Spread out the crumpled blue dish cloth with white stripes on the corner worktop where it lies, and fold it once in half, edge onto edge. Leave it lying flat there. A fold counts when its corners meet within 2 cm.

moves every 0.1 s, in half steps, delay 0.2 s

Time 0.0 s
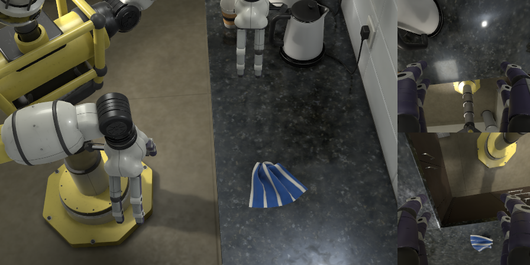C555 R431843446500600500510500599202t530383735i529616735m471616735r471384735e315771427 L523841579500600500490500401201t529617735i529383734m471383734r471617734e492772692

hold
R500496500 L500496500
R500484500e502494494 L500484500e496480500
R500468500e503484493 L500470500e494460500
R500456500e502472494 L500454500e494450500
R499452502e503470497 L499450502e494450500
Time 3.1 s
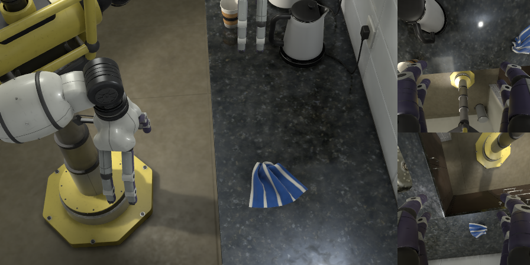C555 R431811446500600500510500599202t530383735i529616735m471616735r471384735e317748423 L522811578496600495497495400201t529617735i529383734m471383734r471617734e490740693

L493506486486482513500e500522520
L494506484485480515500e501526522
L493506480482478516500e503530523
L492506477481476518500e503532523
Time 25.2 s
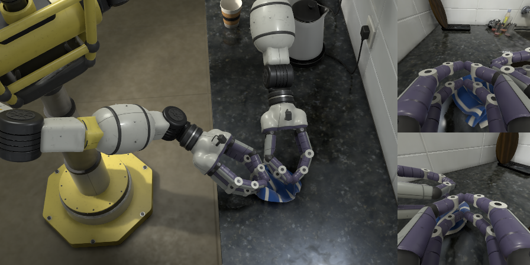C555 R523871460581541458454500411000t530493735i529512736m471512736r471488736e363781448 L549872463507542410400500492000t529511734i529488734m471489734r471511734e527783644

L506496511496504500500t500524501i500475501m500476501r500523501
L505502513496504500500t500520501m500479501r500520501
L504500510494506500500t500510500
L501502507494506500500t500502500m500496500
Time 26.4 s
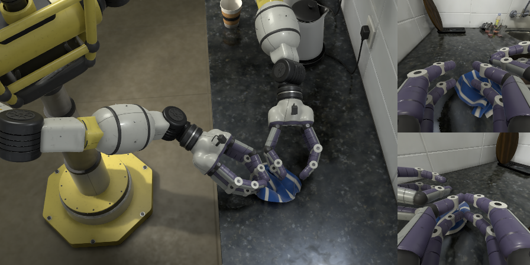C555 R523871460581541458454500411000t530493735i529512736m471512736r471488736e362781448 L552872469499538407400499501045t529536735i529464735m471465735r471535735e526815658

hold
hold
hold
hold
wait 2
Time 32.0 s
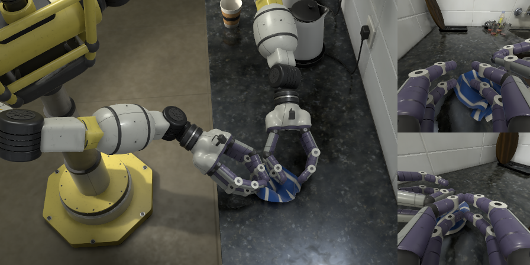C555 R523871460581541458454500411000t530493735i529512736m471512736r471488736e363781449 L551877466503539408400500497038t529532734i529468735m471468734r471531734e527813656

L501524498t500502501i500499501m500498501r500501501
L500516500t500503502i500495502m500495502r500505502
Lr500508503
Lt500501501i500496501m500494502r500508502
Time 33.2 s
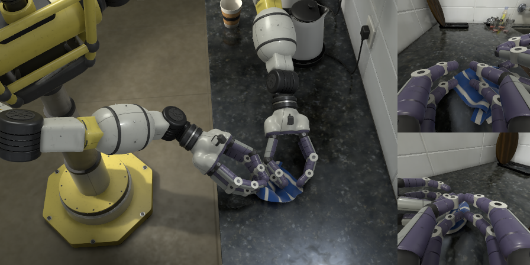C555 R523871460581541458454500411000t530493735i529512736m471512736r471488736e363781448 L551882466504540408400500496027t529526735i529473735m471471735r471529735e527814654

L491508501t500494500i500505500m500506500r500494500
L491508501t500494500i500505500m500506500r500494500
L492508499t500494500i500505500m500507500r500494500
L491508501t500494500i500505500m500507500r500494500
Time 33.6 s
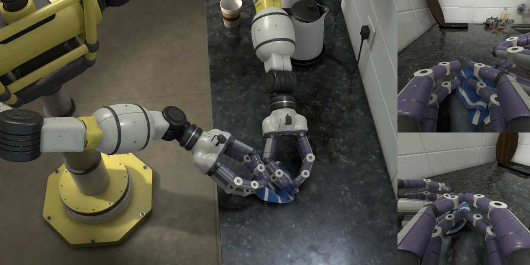C555 R523871460581541458454500411000t530493735i529512736m471512736r471488736e363781448 L549882466504540408400500496013t529518735i529479735m471479735r471522735e527812654

L491508501t500494500i500506500m500507500r500494500
L492508499t500494500i500506500m500507499r500494500
L494508500t500494499i500506499m500507499r500494499
Lt500495499i500506499m500507499r500494499
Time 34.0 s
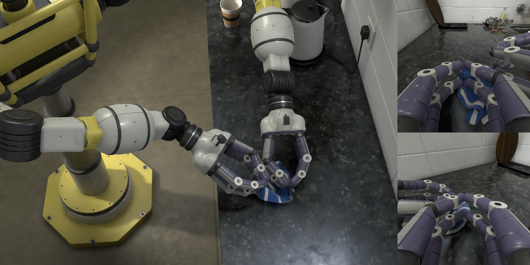C555 R523871460581541458454500411000t530493735i529512736m471512736r471488736e363781448 L548881466504539408400500496000t529511735i529486735m471486735r471515735e528810653

Lt500496499i500507499m500502499r500493499
Lr500498499
Lt500496499i500508499
Lt500494497i500509496m500510496r500491496
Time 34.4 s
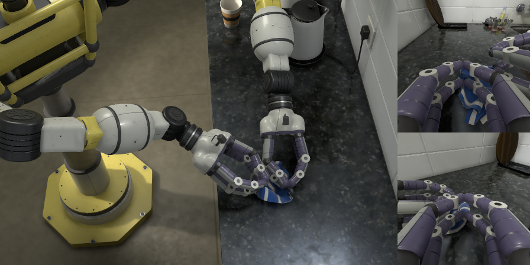C555 R523871460581541458454500411000t530493735i529512736m471512736r471488736e363781448 L547881466504540408400500496000t529509736i529487736m471487736r471513736e528809653

Lt500486494i500519491m500520492r500481492
Lt500478489i500529484m500530486r500470486
Lt500475487i500534481m500535482r500465482
hold
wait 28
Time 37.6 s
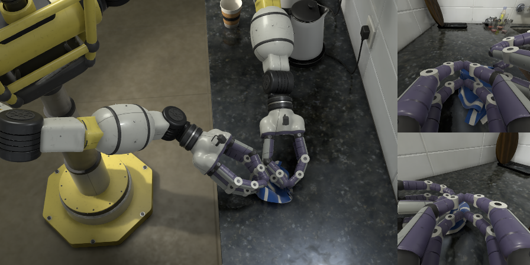C555 R523871460581541458454500411000t530493735i529512736m471512736r471488736e363781448 L547881466504540408400500496000t529508735i529489735m471488735r471513735e528809653

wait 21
L499494502
L501480503
L504466502
L504462502
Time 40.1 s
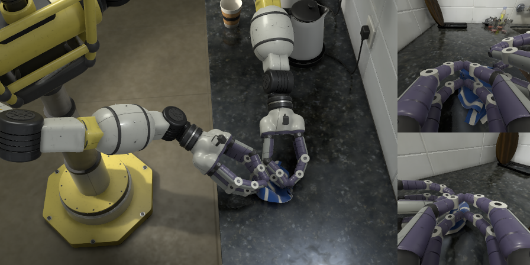C555 R523871460581541458454500411000t530493735i529512736m471512736r471488736e362781448 L547881466504540408400500496000t529508735i529489735m471488735r471513735e528808653

L505464504
L503468503e497482507
L499480502
hold
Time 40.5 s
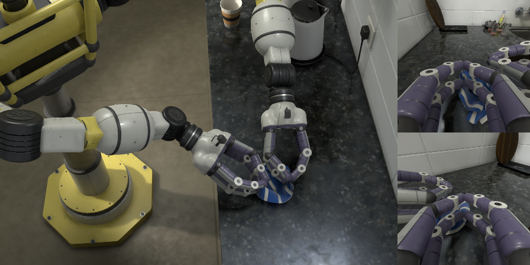C555 R523871460581541458454500411000t530493735i529512736m471512736r471488736e362781448 L548873467504540409400500496000t529508735i529489735m471488735r471513735e527805655

hold
L501500498
hold
L500500500
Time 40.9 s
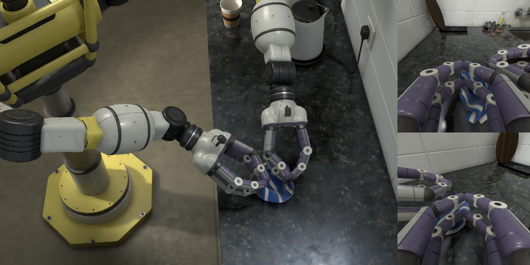C555 R523871460581541458454500411000t530493735i529512736m471512736r471488736e363781448 L548871467504540408400500496000t529508735i529489735m471488735r471513735e527803655

hold
hold
hold
hold
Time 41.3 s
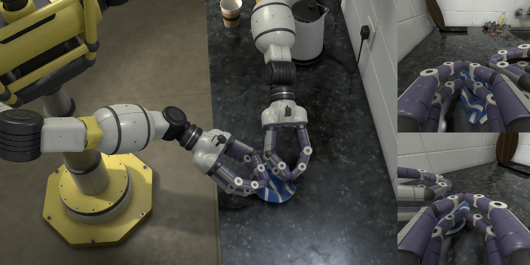C555 R523871460581541458454500411000t530493735i529512736m471512736r471488736e363781448 L549871467504540408400500496000t529508735i529489735m471488735r471513735e527804655

hold
hold
hold
hold
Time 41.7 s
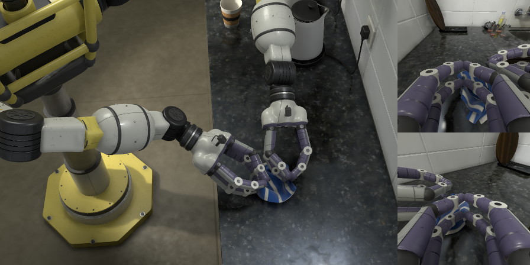C555 R523871460581541458454500411000t530493735i529512736m471512736r471488736e363781448 L548871467504540408400500496000t529508735i529489735m471488735r471513735e527804655

hold
hold
hold
hold
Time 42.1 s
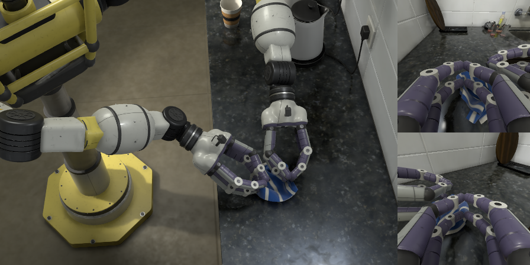C555 R523871460581541458454500411000t530493735i529512736m471512736r471488736e363781448 L548871467504540408400500496000t529508735i529489735m471488735r471513735e527804655

hold
hold
hold
hold
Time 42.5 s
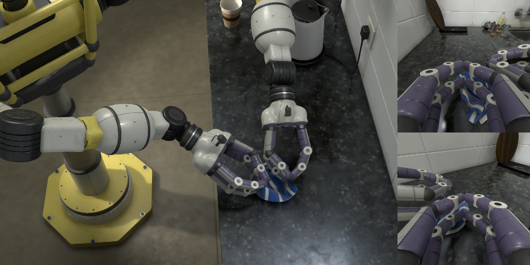C555 R523871460581541458454500411000t530493735i529512736m471512736r471488736e363781448 L548871467504540408400500496000t529508735i529489735m471488735r471513735e527804655

hold
hold
hold
hold
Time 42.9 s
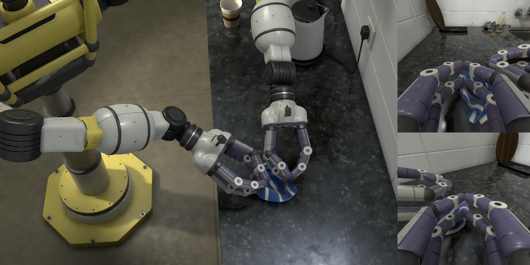C555 R523871460581541458454500411000t530493735i529512736m471512736r471488736e363781448 L548871467504540408400500496000t529508735i529489735m471488735r471513735e527804655

hold
hold
hold
hold
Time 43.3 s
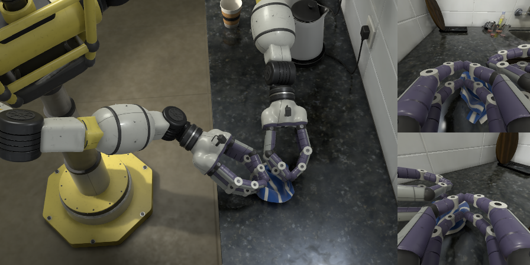C555 R523871460581541458454500411000t530493735i529512736m471512736r471488736e363781448 L548871467504540408400500496000t529508735i529489735m471488735r471513735e527804655

hold
hold
hold
hold
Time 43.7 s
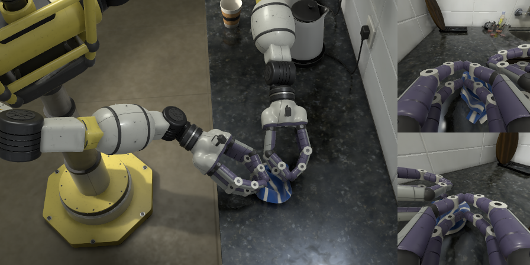C555 R523871460581541458454500411000t530493735i529512736m471512736r471488736e363781448 L548871467504540408400500496000t529508735i529489735m471488735r471513735e527804655

hold
hold
hold
hold
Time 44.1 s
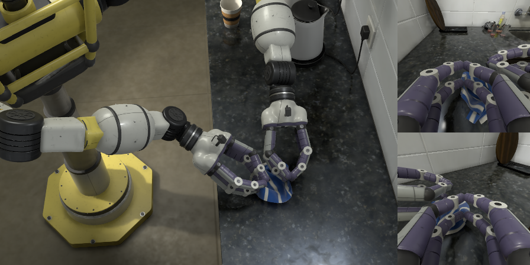C555 R523871460581541458454500411000t530493735i529512736m471512736r471488736e363781448 L548871467504540408400500496000t529508735i529489735m471488735r471513735e527804655

hold
hold
hold
hold
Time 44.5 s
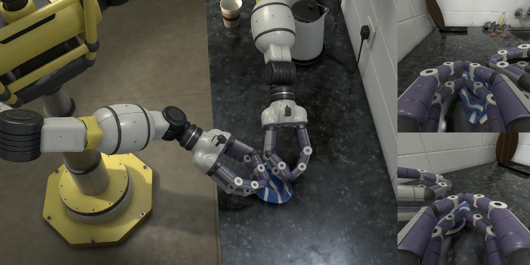C555 R523871460581541458454500411000t530493735i529512736m471512736r471488736e363781448 L548871467504540408400500496000t529508735i529489735m471488735r471513735e527804655

hold
hold
hold
hold
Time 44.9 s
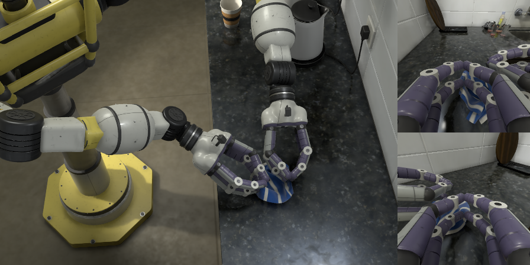C555 R523871460581541458454500411000t530493735i529512736m471512736r471488736e363781448 L548871467504540408400500496000t529508735i529489735m471488735r471513735e527804655

hold
hold
hold
hold
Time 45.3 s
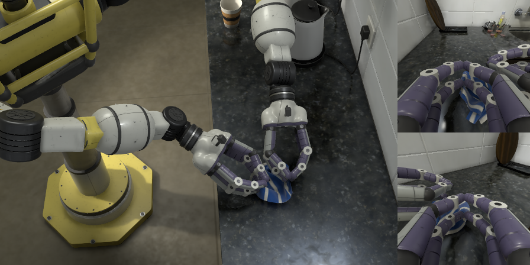C555 R523871460581541458454500411000t530493735i529512736m471512736r471488736e363781448 L548871467504540408400500496000t529508735i529489735m471488735r471513735e527804655

hold
hold
hold
hold
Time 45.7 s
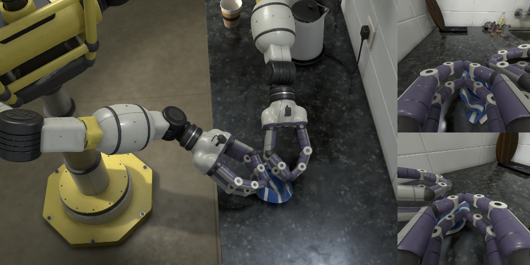C555 R523871460581541458454500411000t530493735i529512736m471512736r471488736e363781448 L548871467504540408400500496000t529508735i529489735m471488735r471513735e527804655

hold
hold
R490470504501494503500 L495470507502506501500
R482438507502490505500 L492440514506514500500
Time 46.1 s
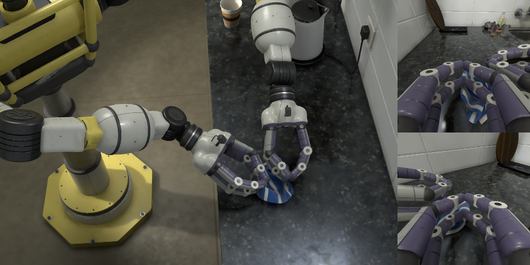C555 R523871460581541458454500411000t530493735i529512736m471512736r471488736e363781448 L548871467504540408400500496000t529508735i529489735m471488735r471513735e527804655

R475418507504486506500e456422477 L487418521507522499500
R475414509506484507500 L483414519507524499500
R475416509503482508500 L483418519508526501500
R473416512503480508500e469454485 L481414520509528499500e500474494
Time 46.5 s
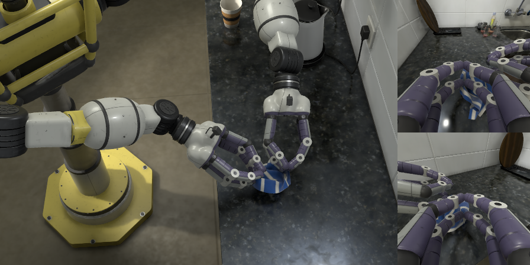C555 R519858462583543465461500408000t530493735i529512736m471512736r471488736e357771445 L546859470494544410400501507000t529508735i529489735m471488735r471513735e526806659

R468416515504478506500e441422481 L474416526512530498500
R464422513504474506500e436414486 L471418527512532498500
R466424514502474505500e436424486 L471424527512532498500
R468438515502474505500m500465482e441434495 L471436527512532497500
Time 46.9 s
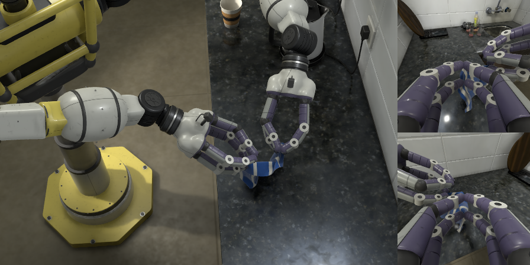C555 R513841465585547478475500403000t530493735i529512736m471512735r471488736e345755440 L541841476477550417404501526000t529508735i529489735m471488735r471513735e526802660

R478462510501480503500e460456496 L480462517510524498500
R488496503502488501500e480486491 L488496508507516499500
R499528497502494501500e499518487 L497528497
R505546489 L506546492
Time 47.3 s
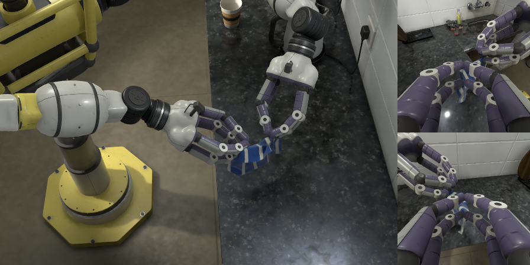C555 R507830469587549492491499400000t530493735i529512736m471512735r471488736e333742438 L535830481464557426410500544000t529508735i529489735m471488735r471514735e527797655

R509554478 L511554479
R518558462 L518558462
R524566449e516560477 L524566449
R527572442e516564477 L529570443
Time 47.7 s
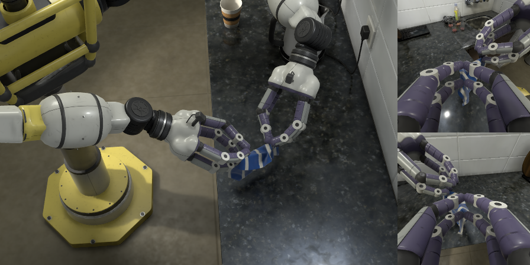C555 R508840466586550493492500400000t530493735i529512736m471512735r471488736e334749435 L536840478462557427411500546000t529508735i529489735m471488735r471514735e528799651

R528566438 L530568439
R531560433 L532560435
R531558431 L533558432
R533556432 L535558432
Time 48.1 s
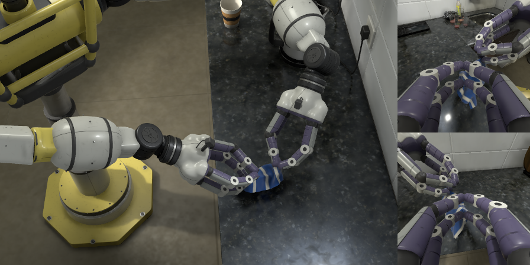C555 R515855453586550493492500400000t530493735i529512736m471512735r471488736e338761431 L542855465461557428412499547000t529508735i529489735m471488735r471514735e530805637

R531552431e515564489 L534552430e496524422
R531544431e516558494 L535546432496496498500e493524423
R532538429e519548501 L535538432493496501500e491530424
R531528431499502497500e521538507 L536532435490496502500e486538427
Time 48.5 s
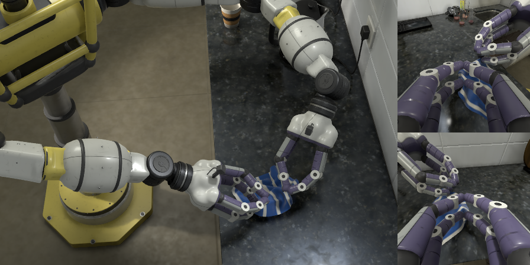C555 R522867438586550494493500400000t530493735i529512736m471512735r471488736e342773429 L549866450460556428412499548000t529508735i529489735m471488735r471513735e529811618

R529526441500502496500e520538509 L534528441488496502500e481554433
R525526446 L529528447488496502500e478560439
R516530468498502495500 L518534468491494501500
R507530494496502494500 L504534491493494501500
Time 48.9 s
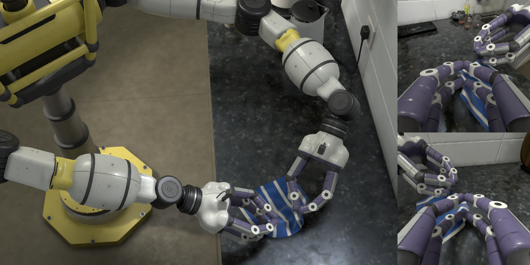C555 R528873424587549495493501400000t530493735i529512736m471512735r471488736e348780432 L556873437458550424413499548000t529508735i529489735m471488735r471514735e525821599

R498532506497504492500 L496530505493496501500e498542525
R496532514499502491500 L495532513493498501500e498546530
R496526509e470588463 L497526512
Re483552480
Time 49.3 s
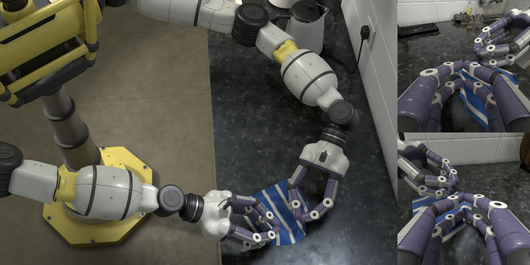C555 R529880422588546493492500400000t530493735i529512736m471512735r471488736e348792429 L556880435458545421412500547000t529508735i529489735m471488735r471513735e523830595

R500506500e492524492
R502506501501500498500e497510497
L500508500
R502506501
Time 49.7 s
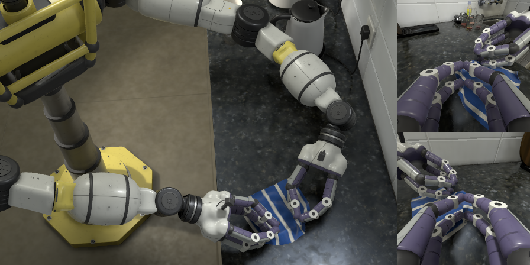C555 R529882423589544493492500400000t530493735i529512736m471512735r471488736e344802424 L556882436458544420411500546000t529508735i529489735m471488735r471513735e523834598

hold
hold
hold
hold
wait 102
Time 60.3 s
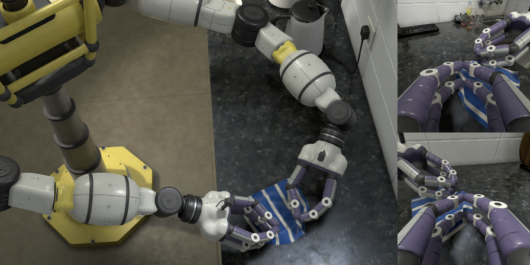C555 R529882423590544493492500400000t530493735i529512736m471512735r471488736e344802424 L556882436458544420411500546000t529508735i529489735m471488735r471513735e523833598

R502506496t500524487i500464481m500465482r500535482 L503508499t500477488i500533482
R500506494t500512492i500477487m500478488r500522488 L505508498t500488492i500521488m500522488r500477488
R499506491t500489498i500505496m500506496r500494496 L508508497t500511498i500493496m500494496r500505496
R500506489t500469500i500521498m500527499r500479498 L510508498t500532501i500478499m500473500r500526500
R499504491t500474501i500524501m500532501r500473501 L508506497t500527501i500474501m500468501r500531501
R500502494t500478500i500526502m500532502r500467502 L508506497t500522501i500475503m500467503r500532503
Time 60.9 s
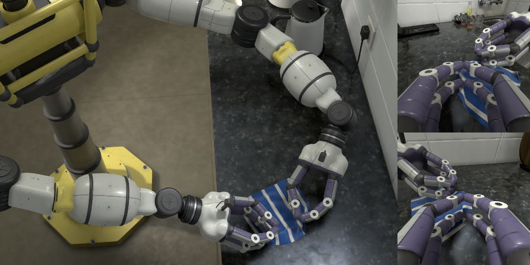C555 R529882422590544493492500400000t530490734i529511734m471513734r471487734e344803424 L557882435458544420411500547000t529510733i529489733m471488733r471513733e523833597

R499504491t500491500m500522501r500475501 L507506494i500486501m500477501r500522501
R499504491m500514500r500482500 L506506496m500492501r500517501
R499504493i500503500m500508500 L504506495m500503500
R500504494m500503501 L506506496m500507500r500508501
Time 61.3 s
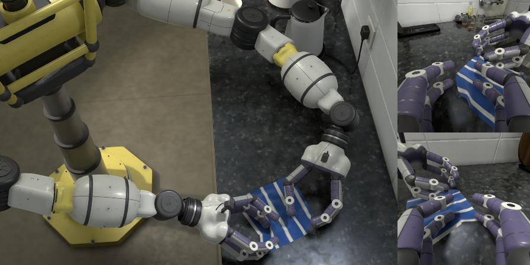C555 R529882421590544493492500400055t530459734i529539734m471546734r471456734e343802424 L559882435458544420411500547056t529542735i529460735m471452734r471543734e522833594

R502504494m500499501r500498501e496508498 L506506496m500507500r500504501
R500504494m500497501r500501501 L506506496m500506500r500501501
R500502494m500496501r500505501 L506506496m500505500r500498501
R500498494m500495500r500507500 L506500496m500505500r500495501
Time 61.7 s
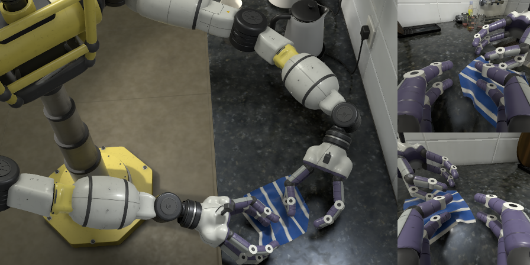C555 R529882419590544493492500400059t530458735i529542734m471552734r471446734e343802424 L560882434458544420412500547059t529543735i529457735m471455735r471553734e521833592

R500484494m500495500r500508500 L503486497r500492501
R501466498m500495500r500507500 L502468501500498500500m500502500r500491500
R492452509500506500500r500505500 L501452513501494498500m500498500
R484452523499514502500 L500450530501488498500m500497500r500496499
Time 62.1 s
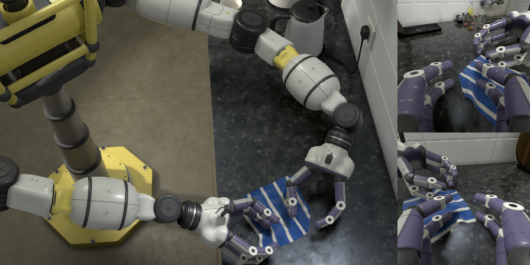C555 R529881418590544493492500400059t530458735i529542734m471547735r471452735e343801424 L561881433458544421412500547059t529543735i529457735m471460735r471549735e521833590

R474458535500522504500e482492486 L498454547501482498500e531470622
R471464542500528504500e492492494 L496460561503478499500e527468631
R467464547501532503500e501490503 L496462570502474501500e519468634
R466464549501532503500e515470515 L495462569500476500500e510462624
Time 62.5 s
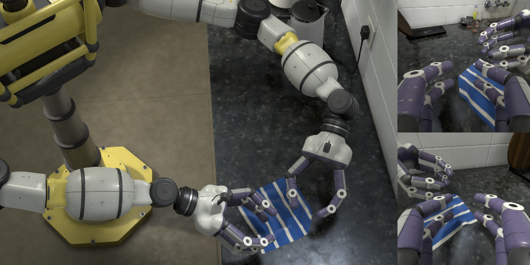C555 R525871421588545484482500402059t530458735i529542734m471543735r471457735e339798421 L561871438466546418408500539060t529543735i529457735m471458735r471543735e526828606

R477476534501522503500e518466519 L495476548500486500500e504474578
L497490523
L500502500501502503500
R502506496499500502500
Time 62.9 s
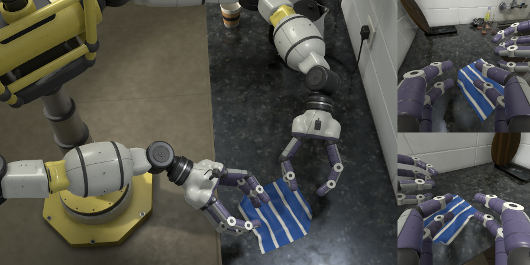C555 R518863430582546467463501407059t530458735i529542734m471543735r471457735e340793422 L561864451482547413402501521060t529543735i529457735m471457735r471543735e529820632

hold
hold
R501502498
hold
